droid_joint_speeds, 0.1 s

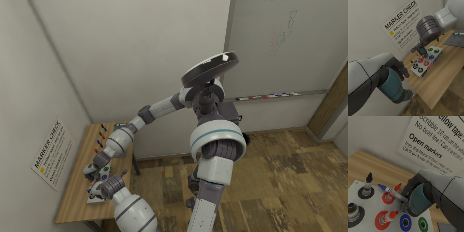R joints 60 20 -71 82 19 -78 74, 766 4 861, 0 0 -100, 97 -24 0, 23, tips 22 36 153, 33 79 155, 9 79 155. L joints 36 53 -31 124 47 -77 28, 581 227 1045, 0 0 -100, -94 34 0, 40, tips 21 -28 153, 34 -88 154, 9 -88 154. Torso joints 568. Base. Camera 189 689 2056, -1 -72 -69, -100 6 -5

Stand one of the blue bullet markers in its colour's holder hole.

[0.00, 0.00, 0.00, 0.00, 0.00, 0.00, 0.00, 0.81, 0.000, 0.000, 0.000, 0.000, 0.000, 0.000, 0.000, 0.000, 0.000, 0.00, 0.00, 0.00, 0.00, 0.00, 0.00, 0.00, 0.66, 0.000, 0.000, 0.000, 0.000, 0.000, 0.000, 0.000, 0.000, 0.000, 0.000, 0.000, 0.000, 0.00]
